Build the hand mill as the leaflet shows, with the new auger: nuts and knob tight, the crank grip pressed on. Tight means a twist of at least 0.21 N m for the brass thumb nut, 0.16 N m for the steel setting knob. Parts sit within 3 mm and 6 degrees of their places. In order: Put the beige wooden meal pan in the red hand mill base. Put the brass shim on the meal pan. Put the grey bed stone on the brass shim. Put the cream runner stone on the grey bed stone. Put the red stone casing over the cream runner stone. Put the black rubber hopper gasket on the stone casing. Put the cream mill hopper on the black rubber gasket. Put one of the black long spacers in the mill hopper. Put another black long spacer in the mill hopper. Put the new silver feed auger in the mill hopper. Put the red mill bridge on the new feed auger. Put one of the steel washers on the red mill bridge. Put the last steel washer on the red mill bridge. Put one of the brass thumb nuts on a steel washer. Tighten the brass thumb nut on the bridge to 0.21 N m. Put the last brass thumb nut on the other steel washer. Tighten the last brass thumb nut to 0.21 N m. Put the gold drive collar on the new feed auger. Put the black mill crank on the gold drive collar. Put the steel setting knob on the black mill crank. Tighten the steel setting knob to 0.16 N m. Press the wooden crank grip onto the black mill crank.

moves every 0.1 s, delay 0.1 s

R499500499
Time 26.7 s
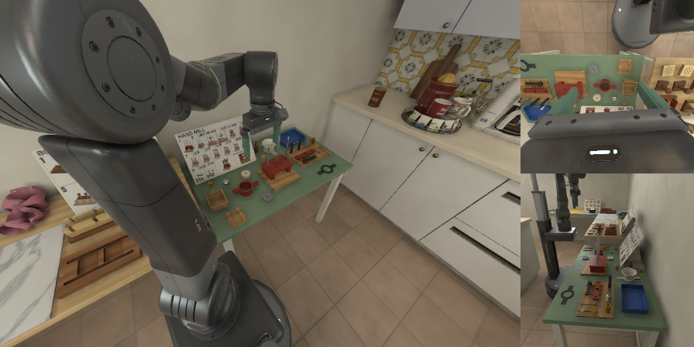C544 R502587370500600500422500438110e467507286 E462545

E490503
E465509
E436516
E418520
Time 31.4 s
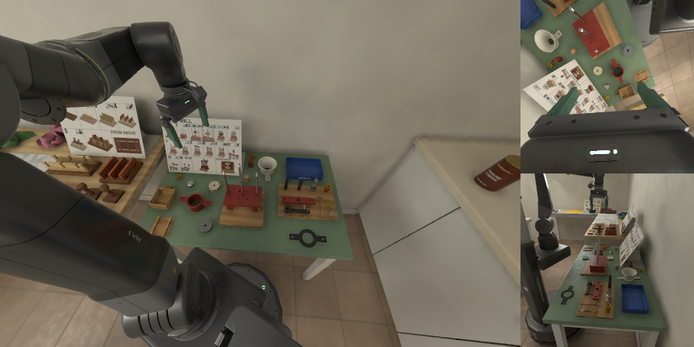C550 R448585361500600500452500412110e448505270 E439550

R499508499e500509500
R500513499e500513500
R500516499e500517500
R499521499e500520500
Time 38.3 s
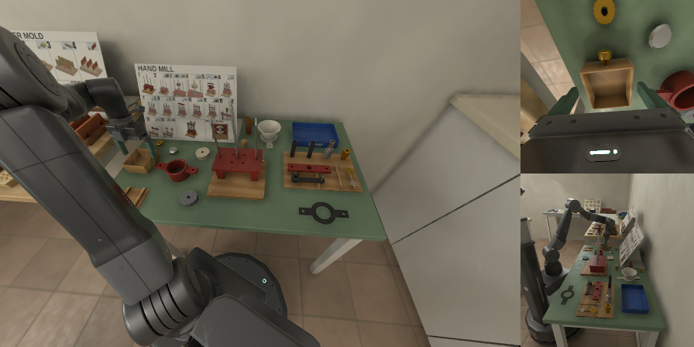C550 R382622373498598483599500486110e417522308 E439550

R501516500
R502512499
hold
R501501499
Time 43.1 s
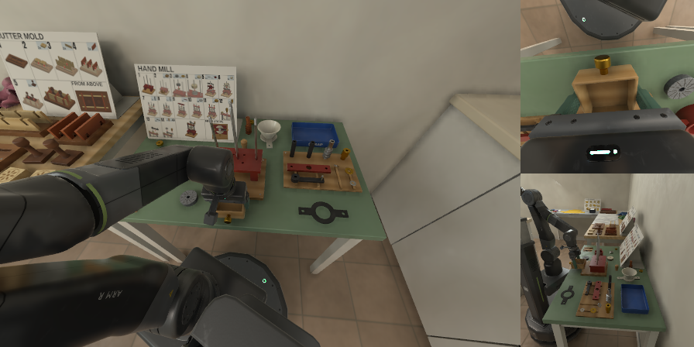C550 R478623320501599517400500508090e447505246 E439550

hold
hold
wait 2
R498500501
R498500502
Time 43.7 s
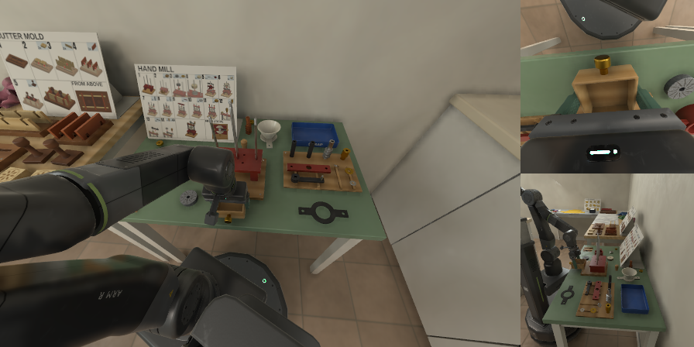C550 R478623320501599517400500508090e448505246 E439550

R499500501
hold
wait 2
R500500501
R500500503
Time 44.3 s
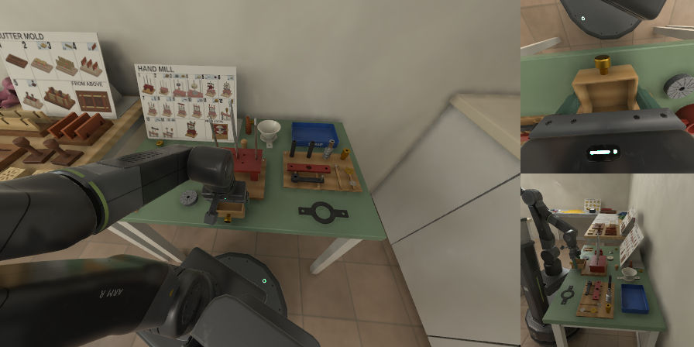C550 R478623321501599517400500508090e448505247 E439550

R500499505
R500499505
R500500505
R500500505
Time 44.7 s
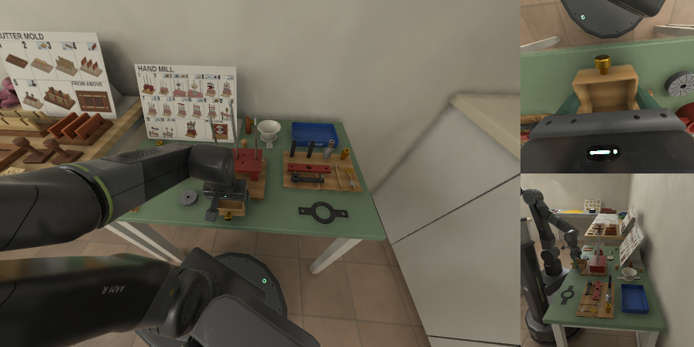C550 R478623323501599517400500508090e448505249 E439550

R499499505
R499499505
R500500505
R501500505
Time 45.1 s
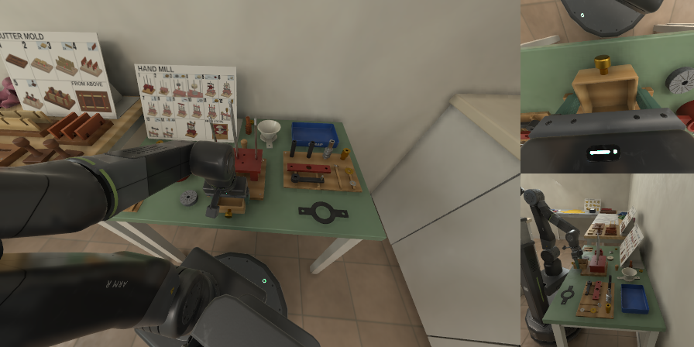C550 R478623325501599517400500508090e449505251 E439550

R501499505
R500499505
R500500505
R500499505
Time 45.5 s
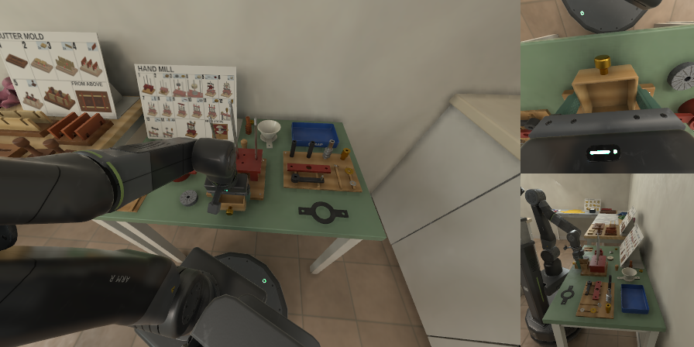C550 R478623327501599517400500508090e449505254 E439550

R500499505
R499499503
hold
hold
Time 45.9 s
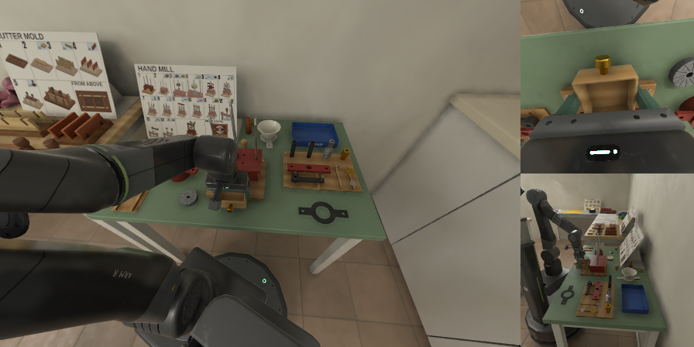C550 R478623329501599517400500508090e449505255 E439550

R500500500
hold
R500499503
R500499509
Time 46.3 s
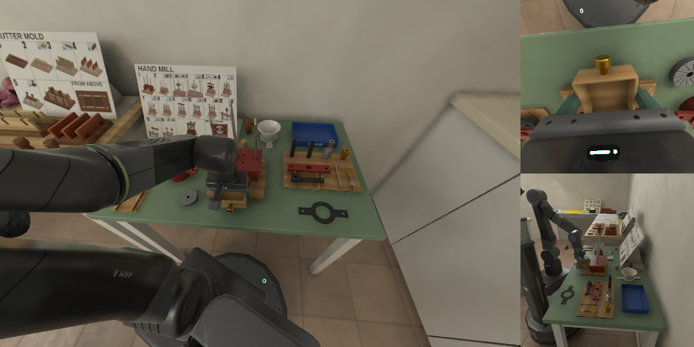C550 R479623330501598517400500508090e449505255 E439550

R501500515
R501500519
R501499521
R502499522
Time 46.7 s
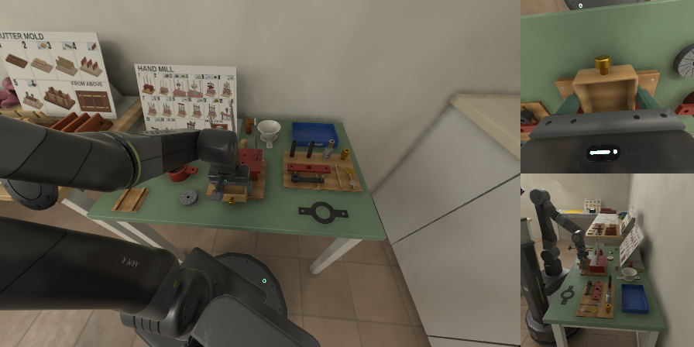C550 R479623338501599517400500508090e451505263 E439550

R501500519
R500500513
R500499507501500500520
hold
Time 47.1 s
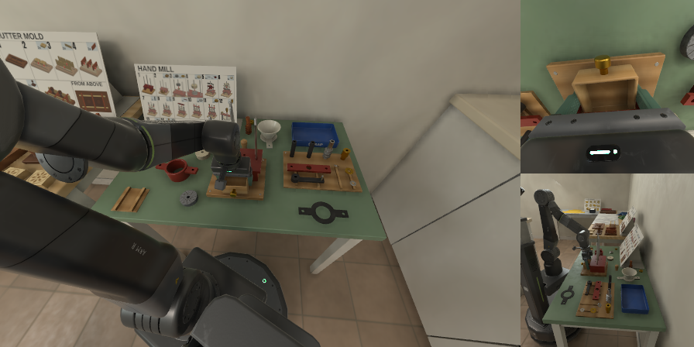C550 R480623344501599517400500508090e452505269 E439550

R500500500
hold
hold
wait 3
R499499495502500499500
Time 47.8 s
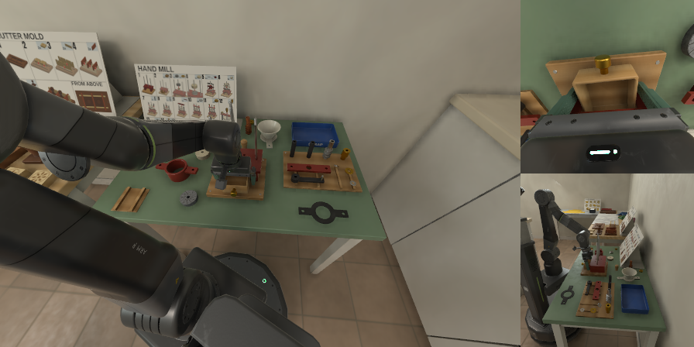C550 R480623344501598518400500508110e452505269 E439550

R499498490505500499500
R498497486507500499500
R498498484508500499500
R498499486507500500500
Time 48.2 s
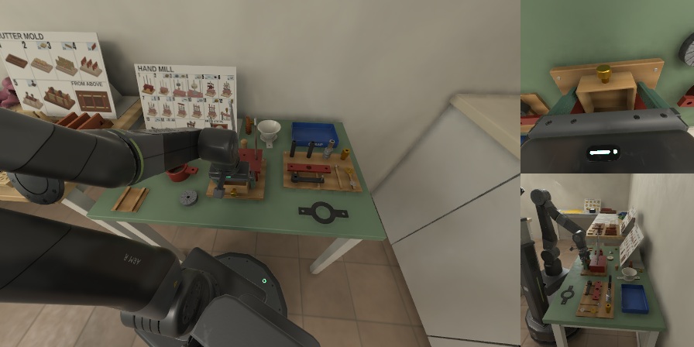C550 R479622339503596527400501508110e450505259 E439550

R499499491505500500500
R500499496
hold
hold
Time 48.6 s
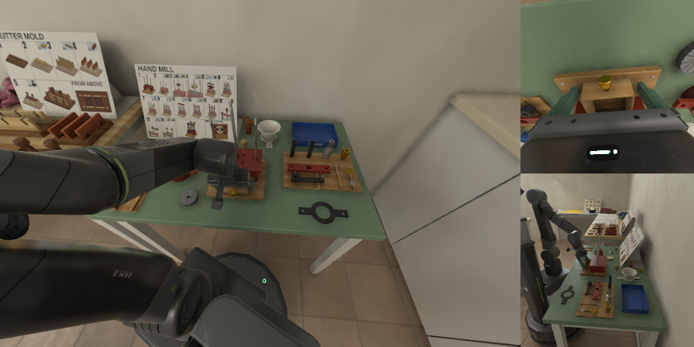C550 R479622336503595531400500508110e449505255 E439550

R499500500500500500460
R499500500500500500460
R500500499500500500460
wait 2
R499499500500500500466
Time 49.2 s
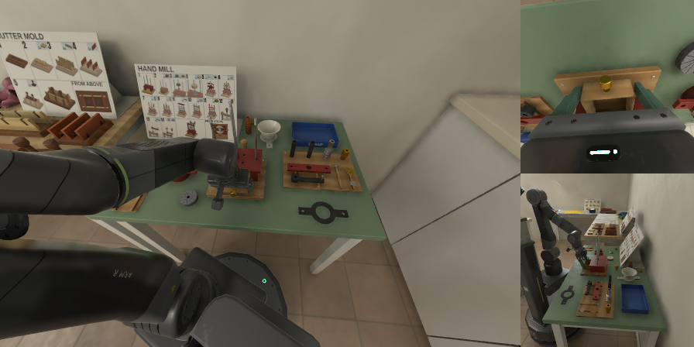C550 R479622336503595531400500508090e449505255 E439550

R499499501
R500500505
R500500509
R500499511
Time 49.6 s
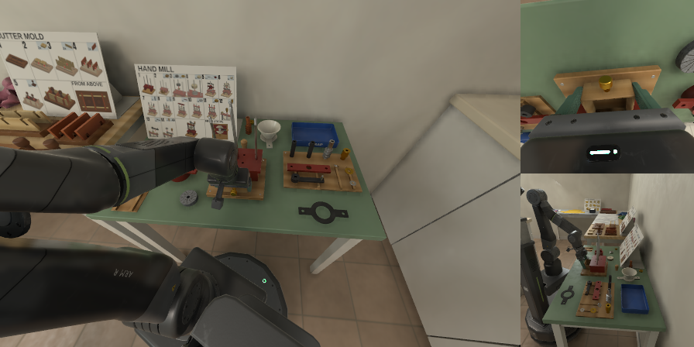C550 R479622338503595531400500508090e450505257 E439550

R500499512
R500499512
R500500511
R500500506
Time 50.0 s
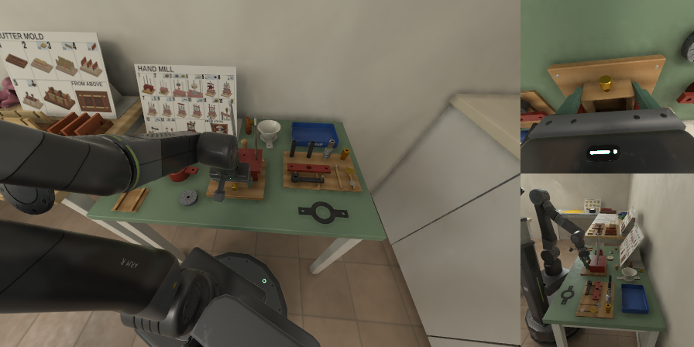C550 R480622343503595531400500508090e451505262 E439550

hold
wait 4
R499499499
hold
hold
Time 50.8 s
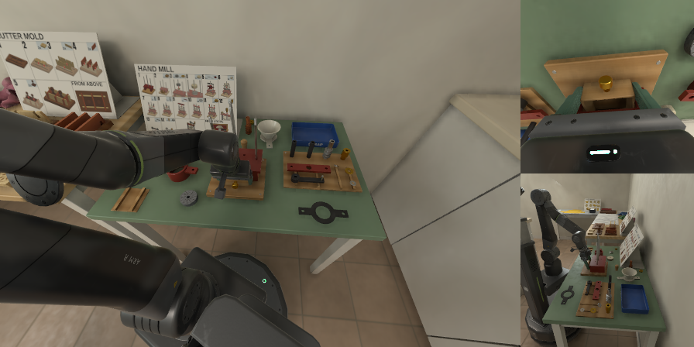C550 R480622344503595531400500508090e451505262 E439550

hold
R499499501
R499499503
R499500504
R500500504
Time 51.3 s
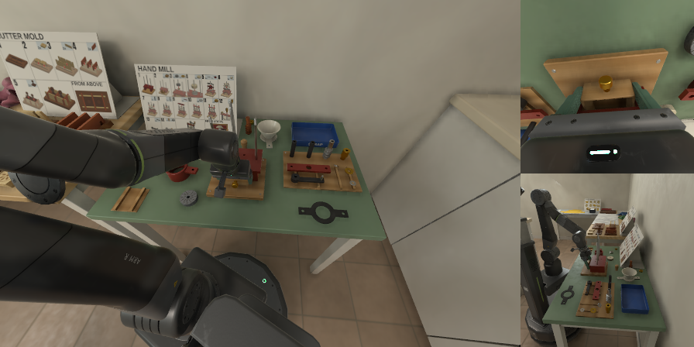C550 R480622345503595531400500508090e451505263 E439550

R500499504
R499500500
hold
hold
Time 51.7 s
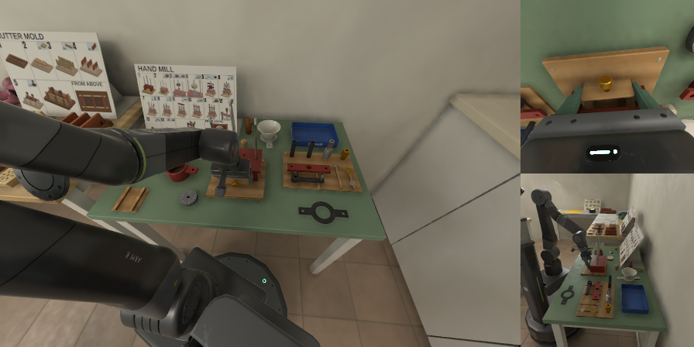C550 R480622345503595531400500508090e451505263 E439550

hold
R499499500
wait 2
R499499499
R499499499500499500520
hold
R499500499
hold
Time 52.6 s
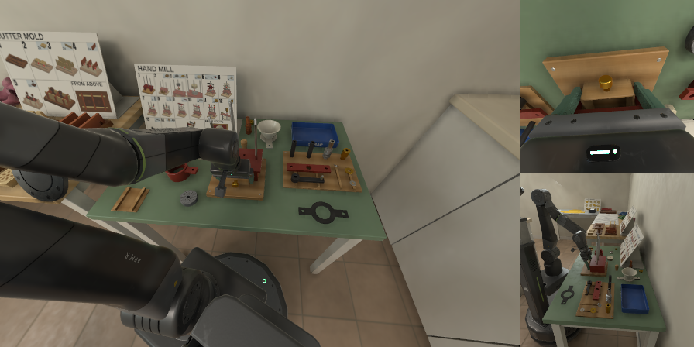C550 R480622345502595531400500507110e451505263 E439550

R499500498
R499500491
R499500484
R499500482
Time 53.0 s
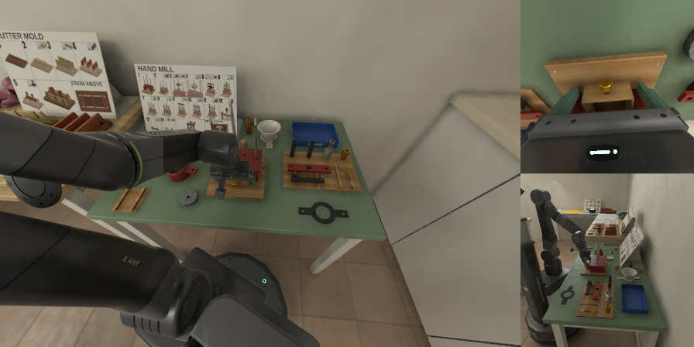C550 R480622341502595531400500507110e450505260 E439550

R499500484
R499500490
hold
hold
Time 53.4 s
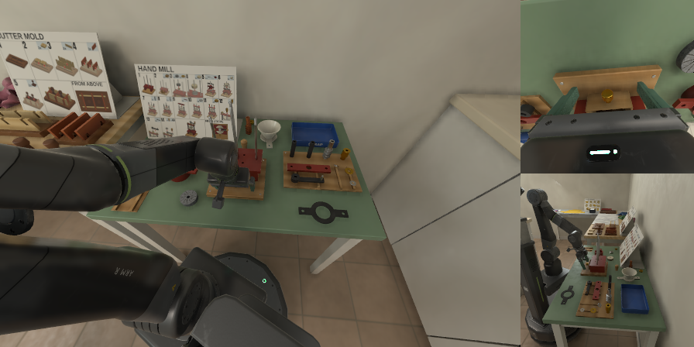C550 R479622337502595531400500507110e450505256 E439550

R499500500500500500460
R499500500500500500460
R500499500500500500460
hold
R500500500500500500460
R499500500500500500474
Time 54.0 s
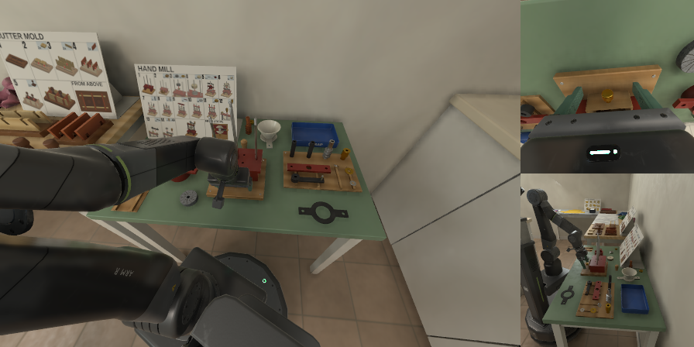C550 R479622337502595531400500507071e450505256 E439550

hold
hold
hold
hold
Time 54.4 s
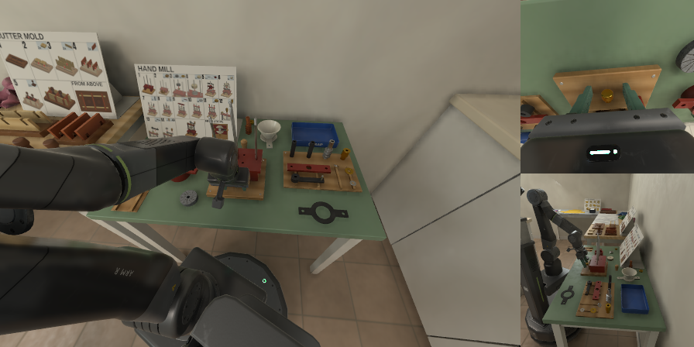C550 R479622337502595531400500507056e450505256 E439550

R500500500
R500500504
R500500508
R500500510
R501500511
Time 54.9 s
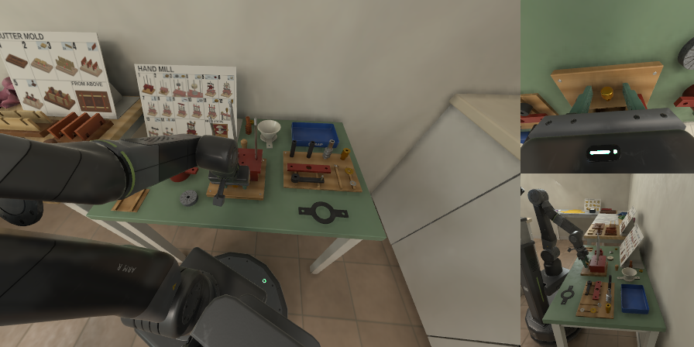C550 R479622340502595531400500507056e450505259 E439550

R501500511
R500500510
hold
hold
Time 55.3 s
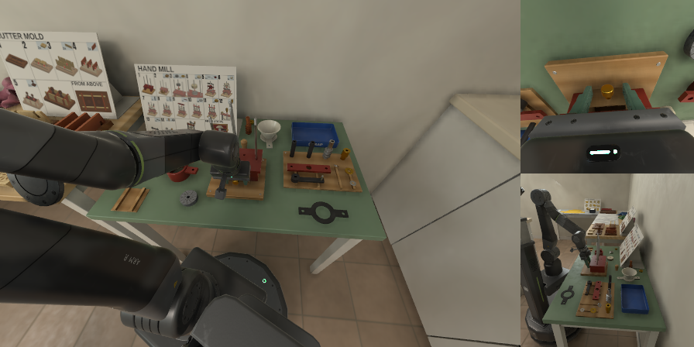C550 R480622344502595531400500507056e451505263 E439550

hold
R499499501
R499499503
R499499504
R499500504
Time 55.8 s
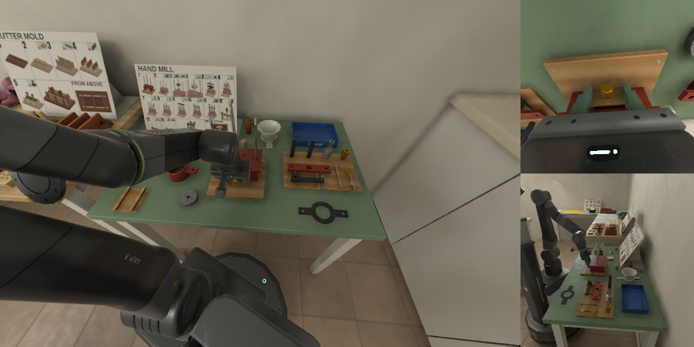C550 R480622345502595531400500507056e451505263 E439550

R500500504
R500499505
R499499500
hold
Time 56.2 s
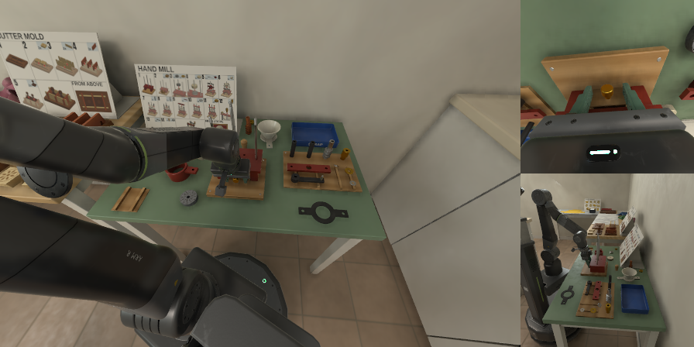C550 R480622346502595530400500507056e451505264 E439550

hold
hold
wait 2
R499492493
R499485487
